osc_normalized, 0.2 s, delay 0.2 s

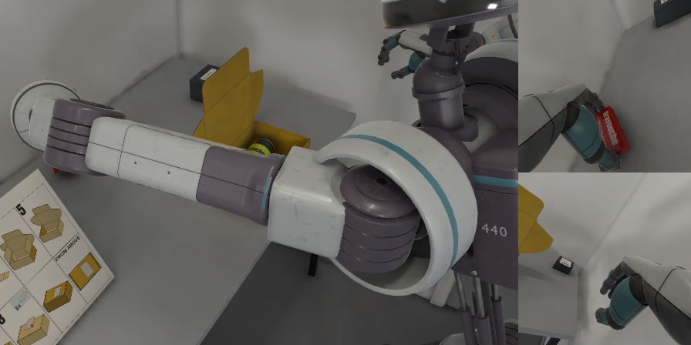R 514 -570 1025, 51 1 -86, 86 2 51, 31, tips 21 32 153, 30 84 155, 6 84 154. L 995 226 847, 5 8 -100, -84 55 0, 94, tips 21 0 154, 30 -113 155, 6 -114 155. Base. Camera -192 718 1810, 52 -56 -65, -71 -71 4

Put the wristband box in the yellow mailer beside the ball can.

[0.000, 0.000, 0.000, 0.000, 0.000, 0.000, 0.47, 0.000, 0.000, 0.000, 0.000, 0.000, 0.000, 0.000, 0.000, 0.000, -0.123, 0.008, 0.221, 0.020, -0.019, 0.059, -0.33, 0.000, 0.000, 0.000, 0.000, 0.000, 0.000, 0.000, 0.000, 0.000, 0.000, 0.000, 0.000]
